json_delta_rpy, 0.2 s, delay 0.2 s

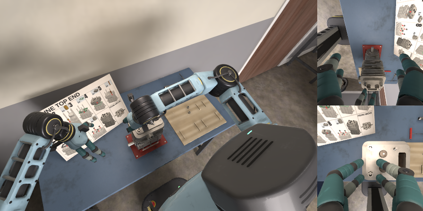R 416 73 304, 34 1 -94, 2 -100 0, 24, tips 19 -20 131, 19 20 131, -19 20 131, -19 -20 131. L 418 258 302, 0 -31 -95, 100 1 0, 112, tips 19 66 131, 19 -66 131, -19 -66 131, -19 66 131. Base. Camera 117 174 923, 45 -30 -84, -48 -88 6

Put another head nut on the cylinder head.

{"right": {"position": {"x": 6.5, "y": -38.2, "z": 0.4}, "rotation": {"roll": -0.1, "pitch": 0.0, "yaw": -0.2}, "grip": 0.31, "thumb": {"thumb_x": 0.0, "thumb_y": -5.0, "thumb_z": 0.0}, "index": {"index_x": 0.0, "index_y": 4.4, "index_z": 0.0}, "middle": {"middle_x": 0.0, "middle_y": 4.1, "middle_z": 0.0}, "ring": {"ring_x": 0.0, "ring_y": -4.1, "ring_z": 0.0}}, "left": {"position": {"x": 0.0, "y": 0.4, "z": -0.1}}}
